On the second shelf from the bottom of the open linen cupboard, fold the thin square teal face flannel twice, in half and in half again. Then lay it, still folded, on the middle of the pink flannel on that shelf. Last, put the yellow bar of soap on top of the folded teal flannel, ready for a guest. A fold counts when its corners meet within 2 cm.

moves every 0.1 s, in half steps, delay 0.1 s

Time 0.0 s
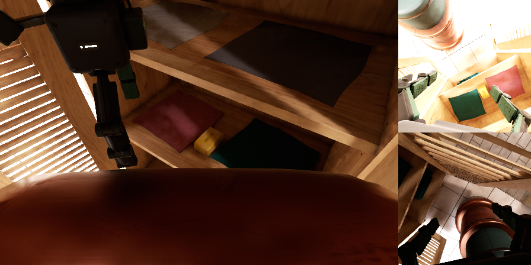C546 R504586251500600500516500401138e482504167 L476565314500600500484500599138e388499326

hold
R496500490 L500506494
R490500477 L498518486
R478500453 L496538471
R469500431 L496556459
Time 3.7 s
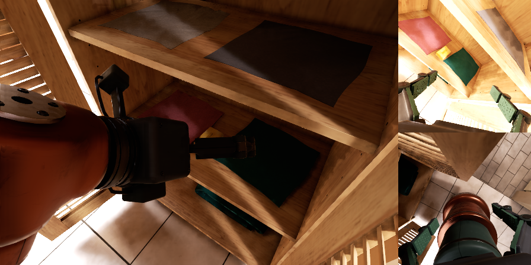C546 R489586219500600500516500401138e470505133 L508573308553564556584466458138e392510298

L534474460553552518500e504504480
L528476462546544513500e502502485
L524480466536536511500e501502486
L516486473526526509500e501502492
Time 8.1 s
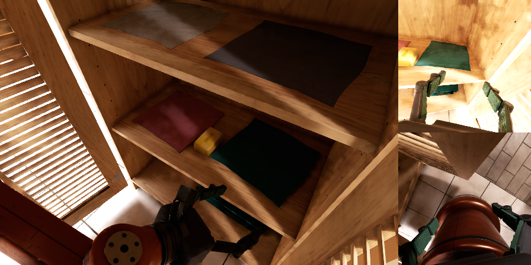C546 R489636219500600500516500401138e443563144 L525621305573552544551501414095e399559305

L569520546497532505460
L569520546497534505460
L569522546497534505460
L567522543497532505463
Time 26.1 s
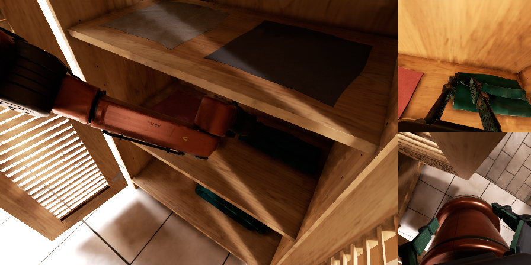C546 R489636219500600500516500401138e443563144 L545626379551565556574500432034e429553331

L497468439505498496500
L506484415506498495500
L510494401508498493500
L512500392509498492500
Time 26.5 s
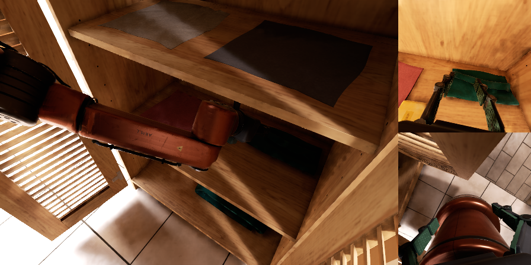C546 R489636219500600500516500401138e443563144 L546622363553561559575500433060e427557324

L513500390509496492500
L512500392509496492500
L513500396508498491500
L509502416
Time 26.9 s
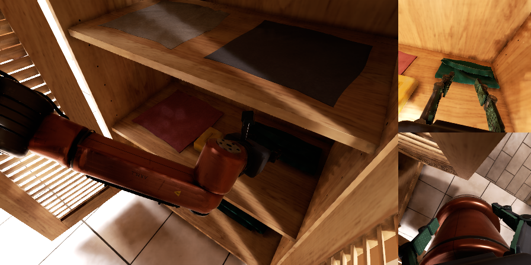C546 R489636219500600500516500401138e443563144 L548622345554555563576500435060e428561312

L507500441505500496500
L504500468
L502500487502500499500
L500500497
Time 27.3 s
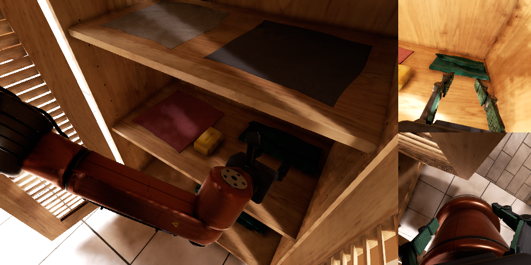C546 R489636219500600500516500401138e443563144 L549622337555553564576500435060e430562308

hold
hold
L507502508498498501540
L516506515498498501540
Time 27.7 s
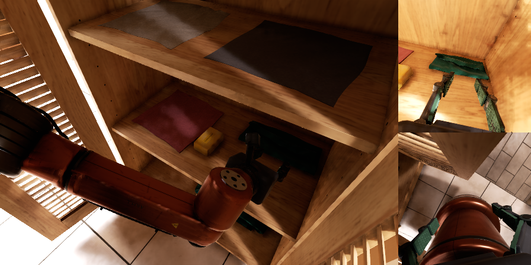C546 R489636219500600500516500401138e443563144 L549623338555553564576500435064e430562308

L531508526497498503540
L540512534495498504540
L547512541495496504535
L548514543495496504500
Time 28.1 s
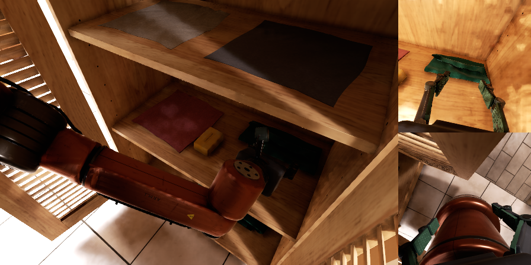C546 R489636219500600500516500401138e443563144 L556625344553556564577500437093e438561310

L547516541495496504500
L541520538495498504500
L534524536
L529528533
